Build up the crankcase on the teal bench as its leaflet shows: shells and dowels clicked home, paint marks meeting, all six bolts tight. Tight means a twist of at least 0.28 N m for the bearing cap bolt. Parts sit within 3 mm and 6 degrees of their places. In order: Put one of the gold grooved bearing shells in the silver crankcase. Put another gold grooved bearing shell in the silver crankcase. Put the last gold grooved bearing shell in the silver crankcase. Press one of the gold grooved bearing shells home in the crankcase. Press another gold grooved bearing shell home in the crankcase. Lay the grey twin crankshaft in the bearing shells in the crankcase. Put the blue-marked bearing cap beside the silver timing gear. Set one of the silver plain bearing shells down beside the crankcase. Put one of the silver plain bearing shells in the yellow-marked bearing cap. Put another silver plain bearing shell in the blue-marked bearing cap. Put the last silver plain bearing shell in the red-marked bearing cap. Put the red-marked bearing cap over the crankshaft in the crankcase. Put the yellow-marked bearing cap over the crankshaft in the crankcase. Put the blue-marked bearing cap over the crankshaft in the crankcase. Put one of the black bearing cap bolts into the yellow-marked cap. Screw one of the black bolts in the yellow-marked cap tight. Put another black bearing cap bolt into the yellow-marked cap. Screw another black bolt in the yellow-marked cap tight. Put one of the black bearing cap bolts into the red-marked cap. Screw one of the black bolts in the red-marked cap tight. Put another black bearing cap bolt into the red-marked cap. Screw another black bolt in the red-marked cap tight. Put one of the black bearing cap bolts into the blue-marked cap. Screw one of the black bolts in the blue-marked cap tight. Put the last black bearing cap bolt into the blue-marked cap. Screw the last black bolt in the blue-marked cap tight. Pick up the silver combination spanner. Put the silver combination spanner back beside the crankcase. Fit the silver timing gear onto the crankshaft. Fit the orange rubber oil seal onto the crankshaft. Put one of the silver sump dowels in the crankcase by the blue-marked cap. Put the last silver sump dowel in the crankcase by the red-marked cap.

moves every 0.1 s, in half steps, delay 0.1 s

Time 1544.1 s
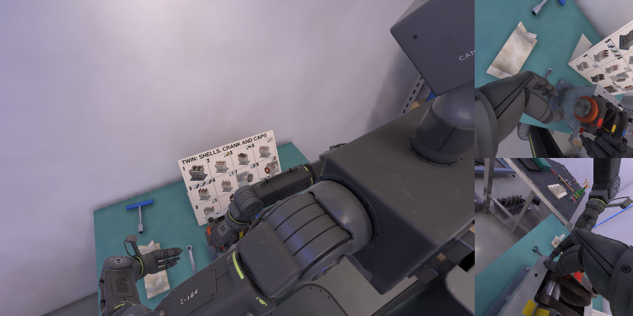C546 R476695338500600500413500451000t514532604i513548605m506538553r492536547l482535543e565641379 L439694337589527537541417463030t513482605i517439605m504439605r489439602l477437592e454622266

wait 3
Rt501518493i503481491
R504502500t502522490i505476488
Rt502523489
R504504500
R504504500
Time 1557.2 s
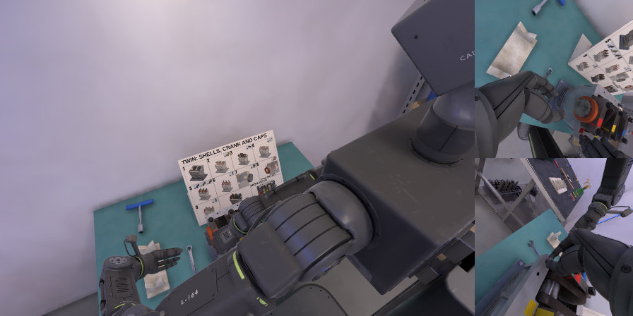C546 R477696338491598517413500451000t512533604i513549605m505538553r491536547l482535543e567643376 L439694337589527537541417463030t513482605i517439605m504439605r489439602l477437592e454622266

R504502500
R504498500
R504494500
R504492500
hold
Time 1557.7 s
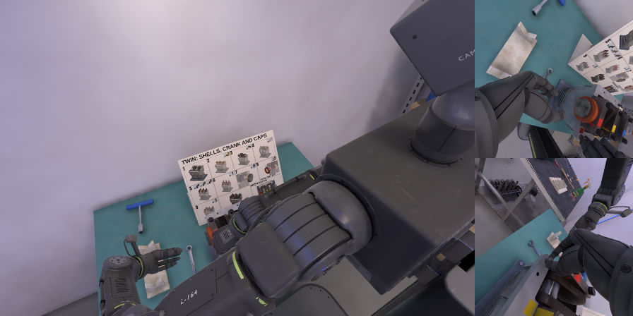C546 R477696338491598517413500451000t512533604i513549605m505538553r491536547l482535543e567643377 L439694337589527537541417463030t513482605i517439605m504439605r489439602l477437592e454622266

hold
hold
hold
hold
R504494498
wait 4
R504492498
hold
R504490498
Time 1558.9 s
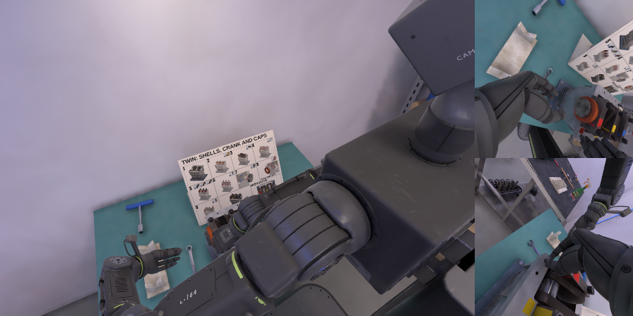C546 R477696338491598517413500452000t514533604i513549605m505538553r491536547l482535543e567643377 L439694337589527537541417463030t513482605i517439605m504439605r489439602l477437592e454622266

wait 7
Rt502526486
hold
R504492496t501515494i503483493
R504494496t500501500i500498500
Rt500499500i500501500
Rt500499500i500501500
R504488498t501499499i500501499
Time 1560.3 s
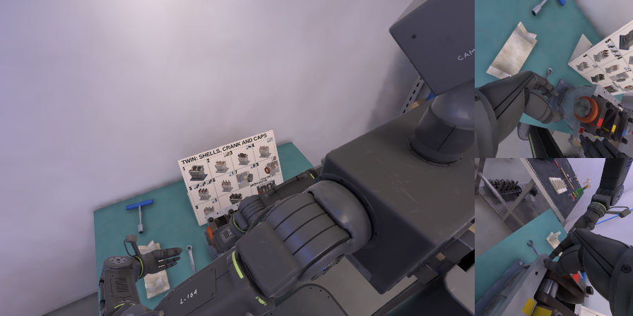C546 R477695338491598517413500451001t514531604i513551606m505538553r491536547l482535543e567643377 L439694337589527537541417463030t513482605i517439605m504439605r489439602l477437592e454622266

R504472496t501498499i500502499
R514452496500502500500t500491500i500508500m500500502r500500501l500499502
R534434495496504498500t499485500i500513500m500499505r500498505l500499504
R560430500494508496500t498483501i499514500m500499504r500499504
R584440508490512496500m500499506e553508540
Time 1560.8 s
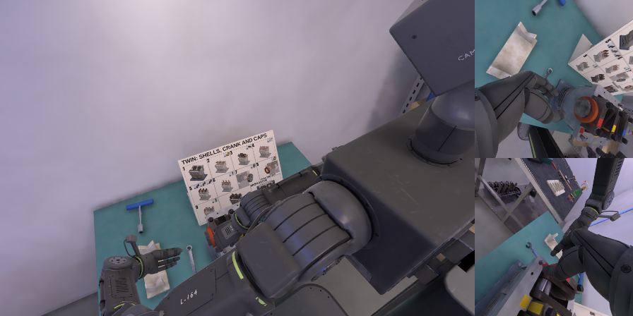C546 R479689337491598516412500452012t514523604i513559605m505538555r492535549l482534544e568643379 L439694337589527537541417463030t513482605i517439605m504439605r489439602l477437592e454622266

R601456517488518494500i500504500m500500505r500498503l501499503
R607470531488522494500m500500504r500498503
R609482541488524494500
R608490551490526496500m500500501r500500502l500500501
R604492557492526496500l500500501
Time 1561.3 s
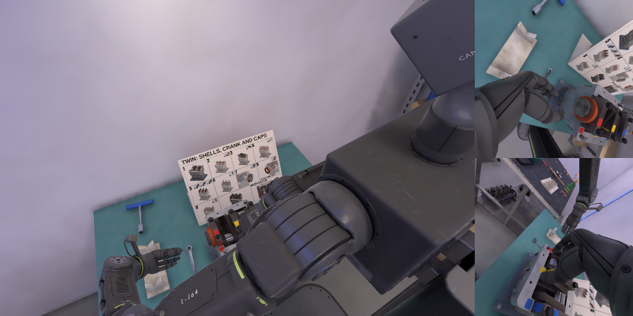C546 R500679343496600508406499465028t513511605i513567605m505537562r492533554l482532549e583646387 L439694337589527537541417463030t513482605i517439605m504439605r489439602l477437592e454622266

R604494559494526496500r500501501
R604494561494528496500r500501501
R604494561492528498500e615482525
R600494559492528498500
R590496553494524498500
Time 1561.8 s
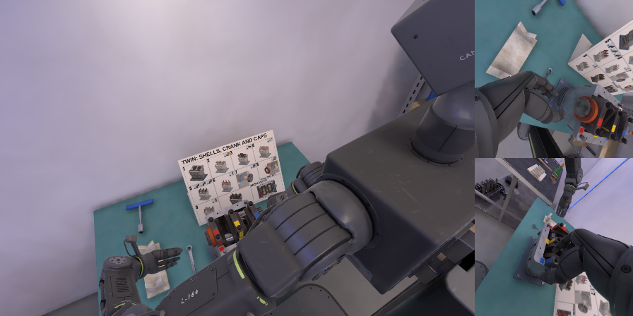C546 R520678355498600503401499484028t513511605i513567605m505537562r492534556l482532550e607646393 L439694337589527537541417463030t513482605i517439605m504439605r489439602l477437592e454622266

R573496544496520498500
R557496532496514498500
R539496521498510498500
R522498511
hold
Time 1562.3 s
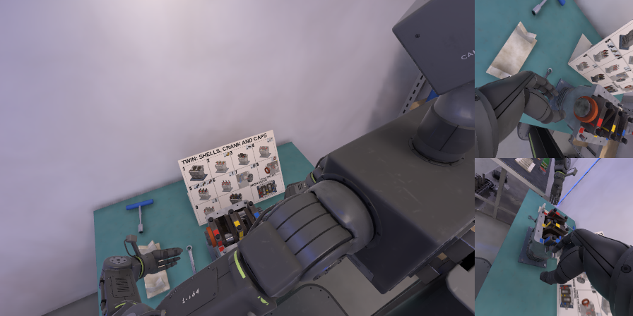C546 R533677362499600500400499496028t513511605i513567605m505537562r492534556l482532550e624641395 L439694337589527537541417463030t513482605i517439605m504439605r489439602l477437592e454622266

hold
R504500500
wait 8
R492500500500502500500t500504500i500496500
R478500503500506500500t500505500i500495500
R460502507500510500500t500505500i500495500
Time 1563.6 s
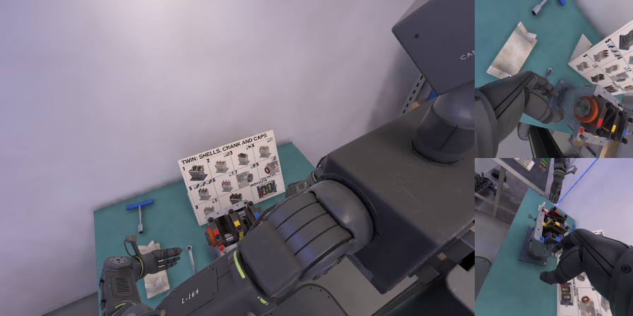C546 R534677363500600500400500496028t513511605i513567605m505537562r492534556l482532550e625641395 L439694337589527537541417463030t513482605i517439605m504439605r489439602l477437592e454622266

R446502510500512500500t500505500i500495500
R438502512500514500500t500504500i500496500
R434502512500514500500t500505500i500496500
R434504512500514500500t500505500i500496500
R434504512500514502500t500505500i500496500
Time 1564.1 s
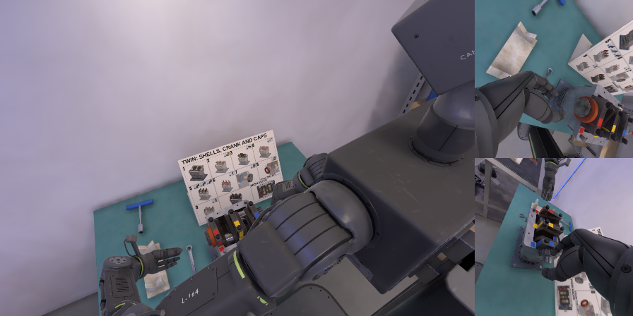C546 R524678365500600500400500504017t513518605i513560605m505537562r492534556l482532550e614645394 L439694337589527537541417463030t513482605i517439605m504439605r489439602l477437592e454622266

R434504512500516502500t500505500i500496500
R432502512500516502500t500505500i500496500
R432502512502516502500t500505500i500496500
R434502512500514502500t499505500i500495500e434500490
R436508514502514500500t499505500i500495500
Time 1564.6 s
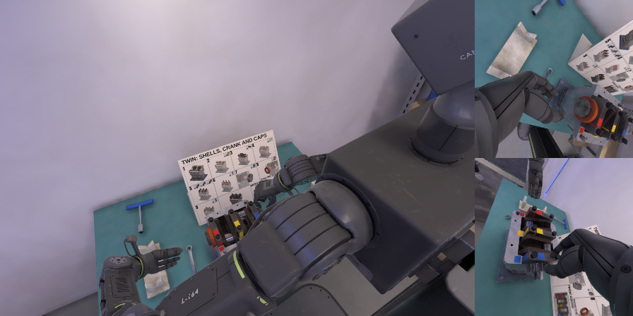C546 R509679367500600500401500515007t513526605i513554605m505537562r492534556l482532550e601647391 L439694337589527537541417463030t513482605i517439605m504439605r489439602l477437592e454622266

R438514514500514500500t500505500i501495500
R442526512500514502500t500506500i500495500
R450534511500512502500t500506500i500495500
R464540509i501495500
R478542507502506502500t501505498i501495498
